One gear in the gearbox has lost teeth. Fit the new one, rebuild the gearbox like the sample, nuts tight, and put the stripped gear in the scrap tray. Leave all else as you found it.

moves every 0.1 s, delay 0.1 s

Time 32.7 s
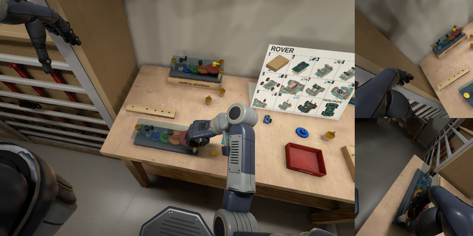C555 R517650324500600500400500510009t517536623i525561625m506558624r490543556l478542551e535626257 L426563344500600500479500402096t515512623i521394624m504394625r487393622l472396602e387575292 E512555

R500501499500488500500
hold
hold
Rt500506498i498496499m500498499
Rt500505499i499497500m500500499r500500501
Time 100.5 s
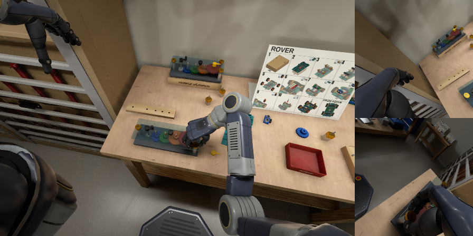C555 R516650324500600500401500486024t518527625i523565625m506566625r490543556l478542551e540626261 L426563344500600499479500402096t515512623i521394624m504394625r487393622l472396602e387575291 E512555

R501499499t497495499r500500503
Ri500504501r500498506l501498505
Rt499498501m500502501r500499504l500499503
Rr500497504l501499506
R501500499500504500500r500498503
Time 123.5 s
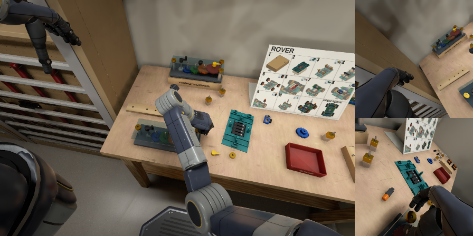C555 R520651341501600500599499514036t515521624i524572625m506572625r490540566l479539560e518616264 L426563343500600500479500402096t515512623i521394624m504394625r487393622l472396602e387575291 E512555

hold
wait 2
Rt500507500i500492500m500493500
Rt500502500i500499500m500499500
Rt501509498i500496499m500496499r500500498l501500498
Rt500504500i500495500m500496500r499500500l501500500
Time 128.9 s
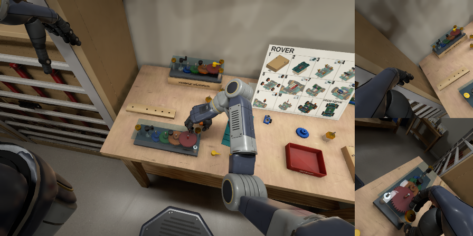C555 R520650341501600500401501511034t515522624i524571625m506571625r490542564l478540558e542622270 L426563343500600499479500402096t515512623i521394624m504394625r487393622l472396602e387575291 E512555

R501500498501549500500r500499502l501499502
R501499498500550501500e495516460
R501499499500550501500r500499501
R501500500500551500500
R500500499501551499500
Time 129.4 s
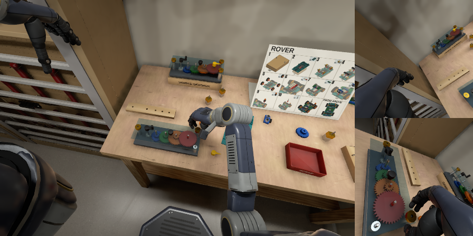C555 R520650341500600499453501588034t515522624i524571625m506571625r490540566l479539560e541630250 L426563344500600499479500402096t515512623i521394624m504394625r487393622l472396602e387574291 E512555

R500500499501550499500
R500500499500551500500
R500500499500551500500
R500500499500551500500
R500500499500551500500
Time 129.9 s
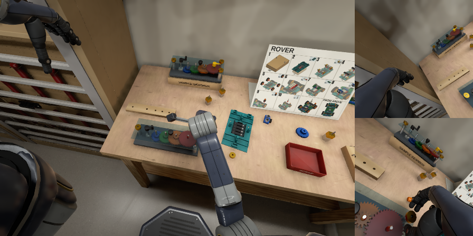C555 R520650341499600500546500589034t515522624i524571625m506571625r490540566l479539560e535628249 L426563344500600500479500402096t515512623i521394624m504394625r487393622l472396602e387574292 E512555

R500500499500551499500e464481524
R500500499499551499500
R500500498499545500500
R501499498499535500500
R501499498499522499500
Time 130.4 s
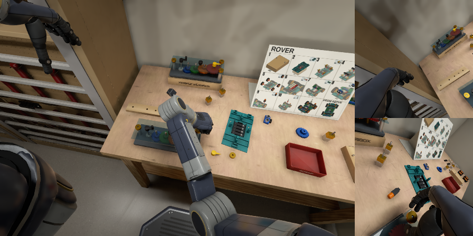C555 R521651341500600501598500522034t515522624i524571625m506571625r490540566l479539560e519618262 L426563344500600500479500402096t515512623i521394624m504394625r487393622l472396602e387575291 E512555

R501499499499509499500
R500499499500502500500
hold
hold
hold
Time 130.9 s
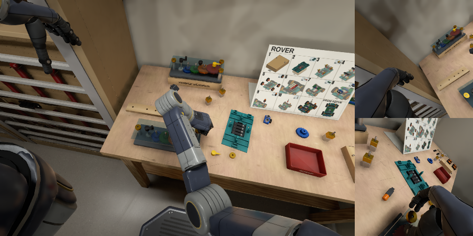C555 R520650341501600500599499514034t515522624i524571625m506571625r490540566l479539560e517616264 L426563343500600500479500402096t515512623i521394624m504394625r487393622l472396602e387575291 E512555

Rt500503500i500497500m500496500
Rt500504500i500496500m500495500
Ri500496500
Rt500503500i500496500m500495500
Rt500503500i500496500
Rt500503500i500496500
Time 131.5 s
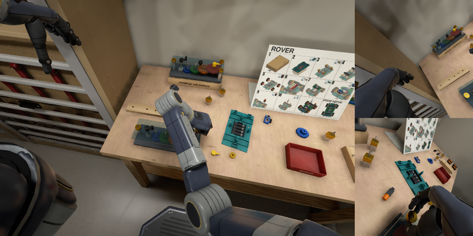C555 R520650341501600500599499514024t515526624i524566625m506565625r490540566l479539560e517616264 L426563343500600500479500402096t515512623i521394624m504394625r487393622l472396602e387575291 E512555

Rt500503500m500501500
Rt501500500i500501500m500499500
Rt501507498i499498499m500495498r500500499l500500499
Rt501514496i499494498m500491497r500500497l500500497
R501500499500499500500t501516495i499492498m500491496
R501500499500491500500t501516495m499491496r500500497l501500497
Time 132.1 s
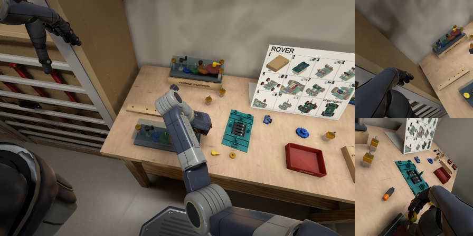C555 R520651341501600500599499515017t516530624i524562624m507563625r490540564l479539557e518616264 L426563343500600500479500402096t515512623i521394624m504394625r487393622l472396602e387575291 E512555

R501499499500482501500t501513497i499495499m499492497r500500497l501501497
R501499499500472501500i499496499
R501499499500463500500t500512497m500493498r500500497l500500498
R501500499500460500500r500500497l500500498
R501500499500460500500t499514496i499495499l500500498
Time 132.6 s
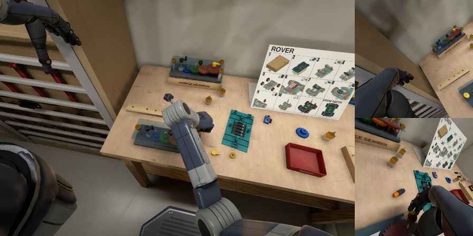C555 R520650342500600500575500566017t516530624i523562625m506562625r490540559l479540554e528625254 L426563344500600500479500402096t515512623i521394624m504394625r487393622l472396602e387575292 E512555

R501499499500460500500t499516495i499494498m500492497r500501498l500501498
R501500499500459500500t499518494i499493498m500491496
R501500499501459500500t500519493r500501498
R502499499501460501500r499501499l500501499
R502499499500460501500
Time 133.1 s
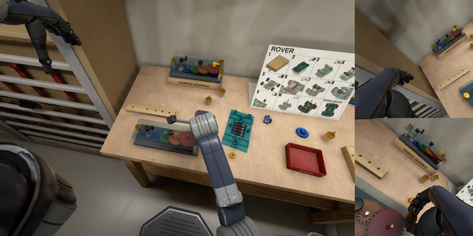C555 R520650341500600500507500600017t516530624i523561625m506562625r490541557l479541552e540630246 L426563344500600500479500402096t515512623i521394624m504394625r487393622l472396602e387575292 E512555

R502500500500460500500
R502499500500460500500t499518494i499492497r500502499e499498511
R502499500500459501500
R501500501500459501500
R501499501500460500500
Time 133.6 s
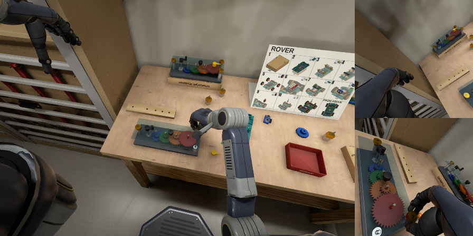C555 R520650341501600500434500575016t517530624i524561624m506562625r490543556l479541551e541629253 L426563344500600500479500402096t515512623i521394624m504394625r487393622l472396602e387575292 E512555

R501499500500459500500
R502499501499459501500t498519494i499494498
R502499501499459501500
R501499501500461500500
R501499501500468500500
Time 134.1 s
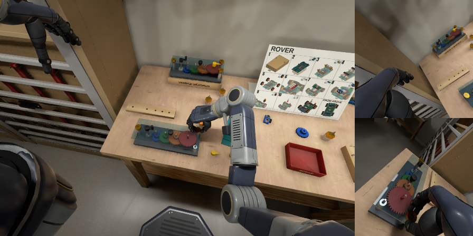C555 R520650341500600501400500508017t517530624i524561624m506562625r490543556l479541551e542622271 L426563344500600500479500402096t515512623i521394624m504394625r487393622l472396602e387575292 E512555

R501499501499477500500
R501499501499488500500
Rt497519494
hold
hold
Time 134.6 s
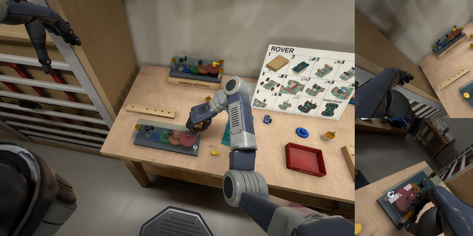C555 R520650341500600500401500486016t517530624i524561625m506562625r490543556l479541551e543619276 L426563344500600500479500402096t515512623i521394624m504394625r487393622l472396602e387575292 E512555

Rt498509497i499496499m500495498
Rt501500500i500499500m500499500
Rt500498500i500501500m500501500
Rt500498500i500503500m500503500
Rt499497500i500504500m500504500
Rt498495500i500506500m500507500r500499502l500499502
R501499498t498495500i500506500r500500504l501497503
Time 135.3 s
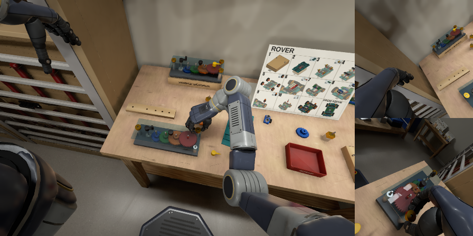C555 R520650341500600500401500486025t517526624i524566625m506566625r490543556l479541551e543618276 L426563343500600499479500402096t515512623i521394624m504394625r487393622l472396602e387575291 E512555

Rt498497500r500499504l500498505
Rr500498506l500499503
Rm500501500r500498505l500500502
R501500499500506500500r500499504l501500502
R501500499500516500500e494507488
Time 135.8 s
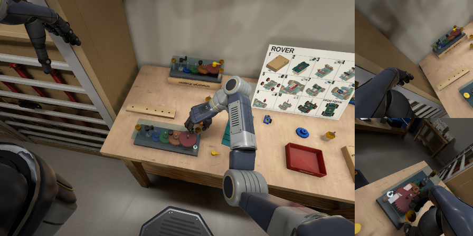C555 R520650341500600500401500488034t515522624i524571625m506571625r490540564l478539556e543619275 L426563343500600500479500402096t515512623i521394624m504394625r487393622l472396602e387575291 E512555

R500500498500529500500r500500502l500500502
R500499498501541500500l500500502
R500499499501548500500
R500499498500550500500
R501500498500551500500l500500501
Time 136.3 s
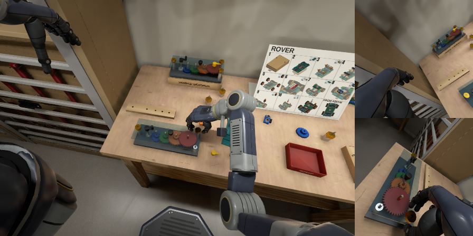C555 R520650341501600500416501555034t515522624i524571625m506571625r490540566l479539559e541628257 L426563343500600500479500402096t515512623i521394624m504394625r487393622l472396602e387575291 E512555

R501500499501551500500
R500500499501551500500
R500500499500551500500
R500499499500550500500e487498497
R500499500501551500500
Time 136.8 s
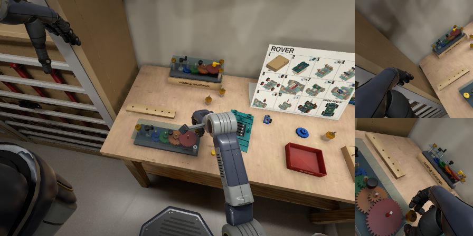C555 R520650341500600500499500600034t515522624i524571625m506571625r490540566l478539560e539630246 L426563344500600499479500402096t515512623i521394624m504394625r487393622l472396602e387575292 E512555

R500500499500551500500
R500500499499551500500
R500500499499551499500
R500500499499551499500
R500499499500545499500
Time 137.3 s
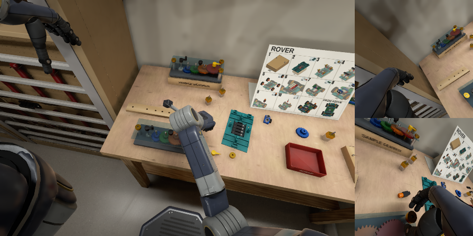C555 R520650341500600501582500557034t515522624i524571625m506571625r490540566l478539560e524622257 L426563344500600500479500402096t515512623i521394624m504394625r487393622l472396602e387575291 E512555

R501499498500535500500
R501499498499522500500
R501499499499509500500
hold
R501500498500500500500
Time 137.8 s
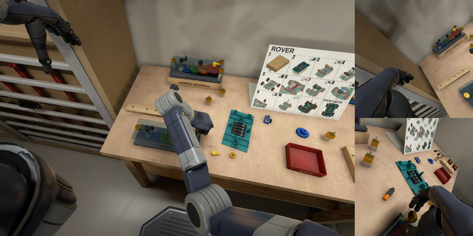C555 R521650341500600500599500514034t515522624i524571625m506571625r490540566l478539560e518616264 L427563343500600500479500402096t515512623i521394624m504394625r487393622l472396602e387575291 E512555

hold
hold
Rt500504500i499496500m500495500
hold
Rt500504500m500495500
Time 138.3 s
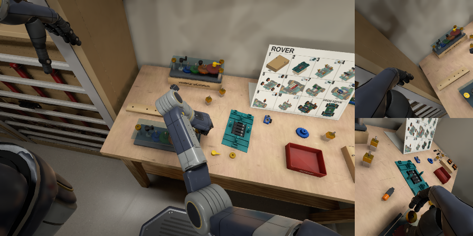C555 R521650341501600500599499514028t515525624i524568625m506568625r490540566l478539560e518616264 L426563343500600500479500402096t515512623i521394624m504394625r487393622l472396602e387575291 E512555

Rt500504500i500497500m500495500
Ri500497500
Rt500504500i500497500
Rt500503499i500501500
Rt501511497i500497499m500495498r500500498l500501498
Rt501518494i499493498m500491496r500500497l501500497
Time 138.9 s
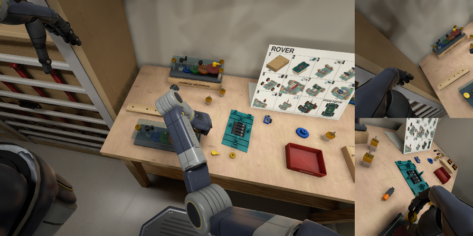C555 R520650341500600500599499514021t516528624i523565625m506564625r490540566l478539560e518616264 L426563343500600500479500402096t515512623i521394624m504394625r487393622l472396602e387575291 E512555

Rt501519494i499492498m499490496l501501497
R501499499500496500500t501519494i499493498m499489496r500500497l501501497
R501499499500487500500r500500497
R501499499500477500500t501519494r500500497l500500498
R501499499500467500500r500500497l500500498e516517478
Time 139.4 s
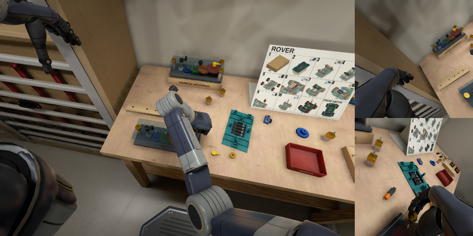C555 R520650341500600500596500528017t516530624i523562624m506562625r490540561l479540555e521620260 L427563343500600499479500402096t515512623i521394624m504394625r487393622l472396602e387575291 E512555

R501500499500461500500
R501499499500460500500t500519494r500501497l500501498
R501499499500460500500
R501499500500459501500
R501499499500459501500r499501498l500501498
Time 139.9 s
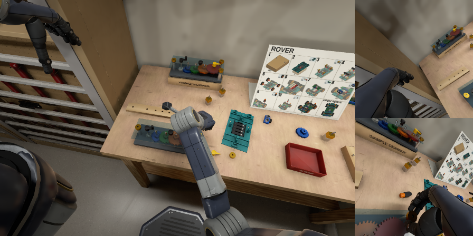C555 R520650341501600500551500586017t517530624i523562624m506562625r490541558l479541552e534628249 L426563344500600500479500402096t515512623i521394624m504394625r487393622l472396602e387575292 E512555

R502499499501460500500
R502500499501460500500
R501499500500459501500
R501499500500459501500t498519493r500501500
R501499500500460501500
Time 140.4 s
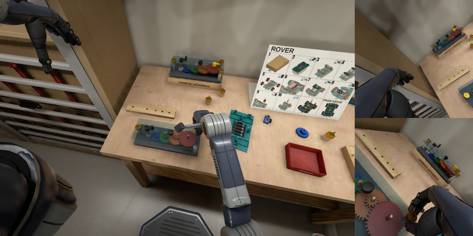C555 R520650341501600500475500597017t517530624i523562624m506562625r490542556l478542551e541630247 L426563344500600500479500402096t515512623i521394624m504394625r487393622l472396602e387575292 E512555

R501499501500460500500
R501499501500459500500e495492528
R501498501500459501500
R501498501499459501500
R501498501499459501500
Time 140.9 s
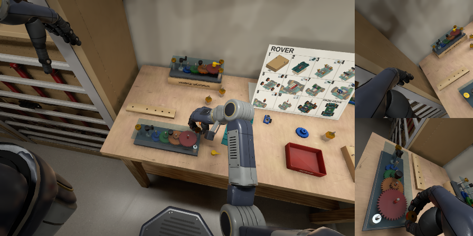C555 R520650341501600500414500552017t517530624i523562624m506562625r490543556l478542551e540626262 L426563344500600500479500402096t515512623i521394624m504394625r487393622l472396602e387575292 E512555

R501498501500459501500
R500498501500464500500
R500498501500473500500t497519494
R500498501500483500500
R500498501499492500500
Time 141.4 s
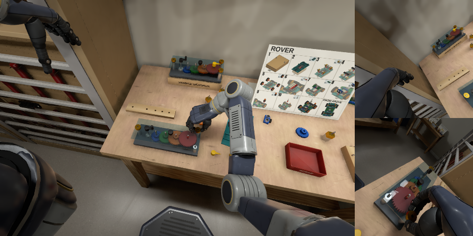C555 R520650341500600501401500490017t517530624i523562624m506562625r490543556l478542551e542619275 L426563344500600500479500402096t515512623i521394624m504394625r487393622l472396602e386575291 E512555

hold
R500498501
hold
Rt498510497i500497499m500495498
Rt500499500i500499500m500499500
Rt500498500i500501500m500501500
Rt500498500i500503500m500503500
Rt499497500i500504500m500504500
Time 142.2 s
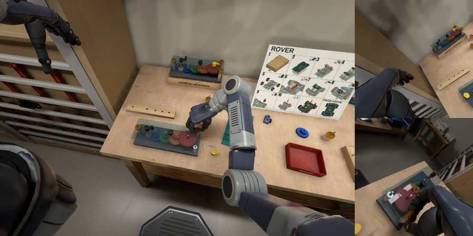C555 R520650341500600500401500486021t518527624i524563625m506563625r490543556l478542551e543618276 L426563344500600500479500402096t515512623i521394624m504394625r487393622l472396602e387575291 E512555

Rt498495500i500507500m500508500r500499502l500499501
Rt498495500r500497503l501498505
Rt498497500i500503501r500498506l500499504
Ri500501501r500499504l501498504
Rl500499504
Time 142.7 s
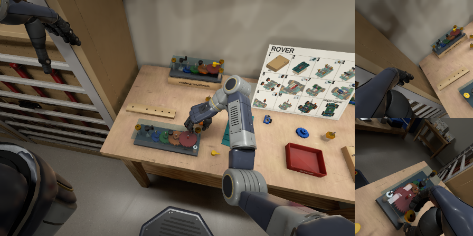C555 R520650341500600500401500486034t515522624i524571625m506571625r490540561l478540555e543618276 L426563343500600500479500402096t515512623i521394624m504394625r487393622l472396602e387575291 E512555

R501500499500506500500r500500502l501499504
R501500499501516500500r500500502l500500503
R501500498501529500500r500500502
R501500498500542500500r500500502e492517466
R501500498500549501500r500500502
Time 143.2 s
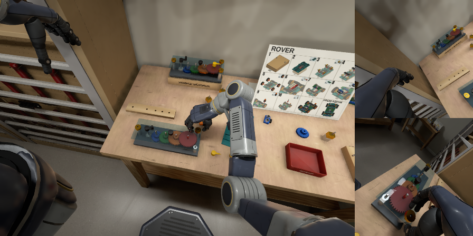C555 R520650341501600500402501520034t515522624i524571626m506571625r490540564l478539559e541624266 L426563343500600499479500402096t515512623i521394624m504394625r487393622l472396602e387575291 E512555

R501500498500550500500r500500502
R501499499500550500500
R500499499501551500500
R500500499501551500500
R500500499500550500500
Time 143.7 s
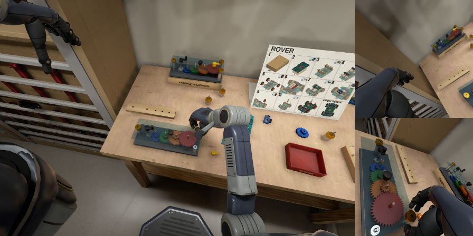C555 R520650341500600500461500592034t515522624i524571626m506571625r490540566l478539559e541630247 L426563344500600499479500402096t515512623i521394624m504394625r487393622l472396602e387575291 E512555

R500500499500551500500
R500500500500551500500e480495506
R500500500500551499500
R500500499500551499500
R500500499500551499500
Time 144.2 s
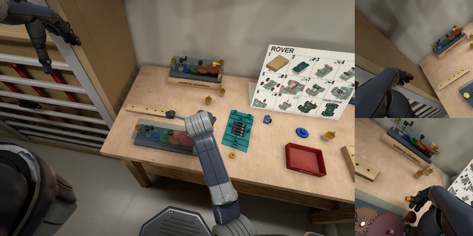C555 R520650342500600501555500584034t515522624i524571626m506571625r490540566l478539559e530627251 L426563344500600500479500402096t515512623i521394624m504394625r487393622l472396602e387575291 E512555

R500500498499551500500
R500499498499545500500
R501498499499535499500
R501498499499522500500
R500499498500509500500
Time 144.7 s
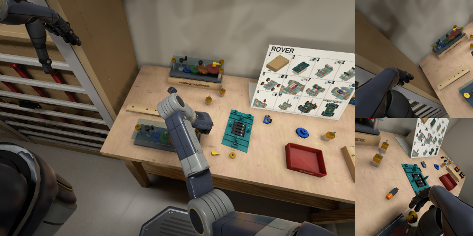C555 R521650341501600500598499518034t515522624i524571626m506571625r490540566l478539559e518616263 L426563343500600500479500402096t515512623i521394624m504394625r487393622l472396602e387575291 E512555

R501500498500502500500
hold
R500499499
R500499499t500505500i500494500m500495500
hold
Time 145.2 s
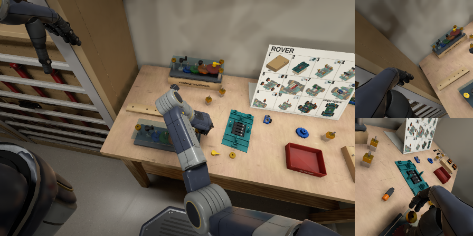C555 R520650341500600500599500514034t515522624i524571626m506571625r490540566l478539559e517616264 L426563343500600500479500402096t515512623i521394624m504394625r487393622l472396602e387575291 E512555

Ri500494500m501495500
Rt500504500i500496500m501495500
Rt500504500m500496500
Rt500504500
Rt500506498i499496498m500497498r500500499
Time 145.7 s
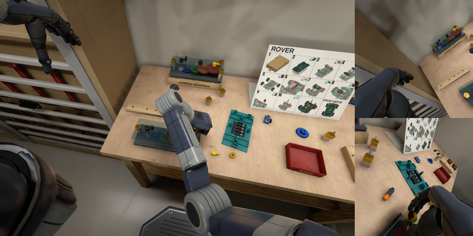C555 R520650341500600500599500514020t515528625i524563626m506564626r490540566l478539559e517616264 L426563343500600500479500402096t515512623i521394624m504394625r487393622l472396602e387575291 E512555

Rt501514496i499492498m500494497r500500497l501500497
Rt502520493i498490497m500491496
Rt501519494r500500497
R501499499500495500500t501517495i499491497r500500497l501501498
R501499499500487500500t500513497i499492498m499493498l501501498
R501499499500477500500t500513496i499493498r500500497l500500498
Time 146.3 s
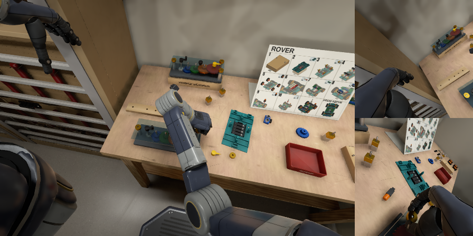C555 R520650341500600500598500520017t516530624i524561625m507563625r490540562l479540556e519618262 L426563343500600499479500402096t515512623i521394624m504394625r487393622l472396602e387575291 E512555

R501499499500467500500l500500498
R501499499500461500500t500513496i499494498m500494498r500501497l500500498e521519476
R501499498500460500500
R501499498500460500500t500514496r500501498l500501498
R502500499500459501500
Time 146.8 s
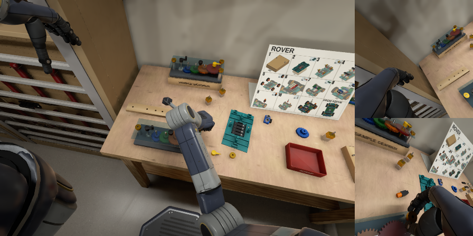C555 R520650341501600500564500577017t516529624i524561625m506563625r490541558l479540553e531627251 L426563343500600499479500402096t515512623i521394624m504394625r487393622l472396602e387574291 E512555

R502500499500459501500
R502500499501460500500t500513496r500501499l500501499
R502500499501460500500
R502499499500460501500t499512497m500495498
R502500500500460501500r499501499
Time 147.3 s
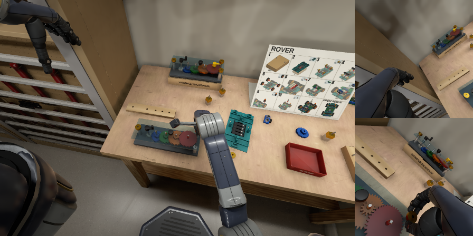C555 R520650341501600500491500600017t516529624i524561625m506563625r490542557l478542551e540630246 L426563344500600500479500402096t515512623i521394624m504394625r487393622l472396602e387575292 E512555

R502500500500459501500t499513496
R502499500500459500500
R502499500500460500500e495492527
R502499501499460501500t499515496m500494498r500501500
R502499501499459501500t499516495i499494498
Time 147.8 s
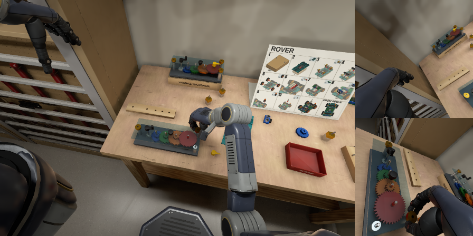C555 R519650341501600500424501564017t516529624i524561625m506562625r490542556l478542551e540627258 L426563344500600500479500402096t515512623i521394624m504394625r487393622l472396602e387575292 E512555

R502499501500459501500m499494497
R501499501500459501500
R501498501500464500500t499515496
R501498501500473500500t499517495i499493498m500493498
R501498501500483500500t499520494i498491497m500492497
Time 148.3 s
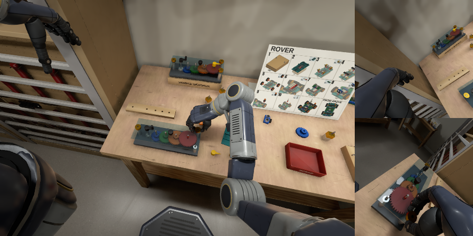C555 R519650341501600501400501497017t516529624i524561625m506562625r490543556l478542551e542619274 L426563344500600500479500402096t515512623i521394624m504394625r487393622l472396602e386575292 E512555

hold
R500498501500498501500t498517494m500492497
Rt498516495i499492497m500493497
Rt497514496i499493498m500494498
Rt499507498i499496499m500497499
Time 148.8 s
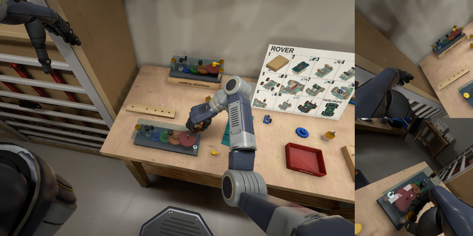C555 R520650341500600501401500485017t516530624i524561625m506562625r490543556l478542551e542618276 L426563344500600500479500402096t515512623i521394624m504394625r487393622l472396602e386575292 E512555

Rt500501500i499500500m499500500
Rt500499500i500502500m500501500
R501499501499501500500t500498500i500503500m500503500
Rt499497500i500504500m500504500
Rt499494500i500508500m500507500r500499502l500499501
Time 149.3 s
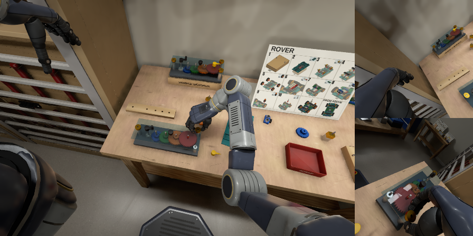C555 R520650341500600500401500486024t517526624i524565625m506565625r490543556l478542551e542618276 L426563343500600499479500402096t515512623i521394624m504394625r487393622l472396602e387575291 E512555

Rt499495500r500500504l501497503
Rt499497500m500504500r500499504l501498505
Ri500501500r500497504
Rr500498504l500500502
R500499499500506500500r500499504l500500502
